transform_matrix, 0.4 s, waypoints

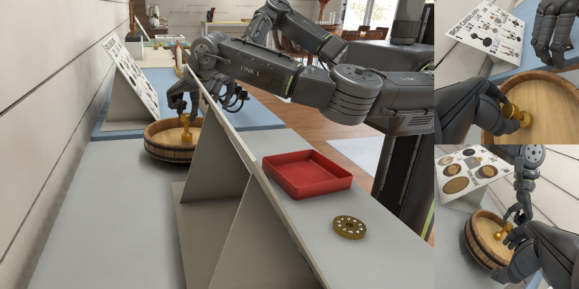R 549 -89 107, 27 21 -94, 74 58 34, 44, tips 13 11 105, 18 67 106, 4 67 105, -11 68 102, -23 70 92. L 656 -6 106, 0 -1 -100, -58 82 0, 16, tips 13 -19 105, 12 -58 106, 5 -36 62, -9 -34 55, -18 -33 50. Base. Camera 758 753 366, -22 -89 -41, -97 23 1
right matrix: -0.617 0.741 0.267 0.549 0.787 0.581 0.207 -0.089 -0.001 0.338 -0.941 0.107; gripper: 0.044; thumb: 0.013 0.011 0.105; index: 0.018 0.067 0.106; middle: 0.004 0.067 0.105; ring: -0.011 0.068 0.102; little: -0.023 0.070 0.092
left matrix: -0.815 -0.579 0.001 0.656 -0.579 0.815 -0.006 -0.006 0.003 -0.005 -1.000 0.106; gripper: 0.016; thumb: 0.013 -0.019 0.105; index: 0.012 -0.058 0.106; middle: 0.005 -0.036 0.062; ring: -0.009 -0.034 0.055; little: -0.018 -0.033 0.050
base: 0.000 0.000 0.000

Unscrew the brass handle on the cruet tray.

right thumb: 0.012 0.011 0.105; index: 0.018 0.068 0.105; middle: 0.004 0.068 0.105; ring: -0.010 0.067 0.102
left matrix: -0.781 -0.624 0.000 0.656 -0.624 0.781 -0.005 -0.007 0.003 -0.003 -1.000 0.107; gripper: 0.000; thumb: 0.014 -0.038 0.099; index: 0.015 -0.039 0.099; middle: 0.005 -0.036 0.058; ring: -0.009 -0.034 0.052; little: -0.017 -0.033 0.046
